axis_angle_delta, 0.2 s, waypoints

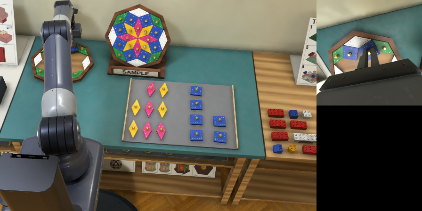R 738 132 47, 10 1 -99, 8 -100 0, 11. Base. Camera -560 -291 1296, 61 0 -79, 5 -100 4

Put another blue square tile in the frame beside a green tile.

position: 0.0 -0.1 0.0; gripper: 0.0
base: 0.0 0.0 0.0
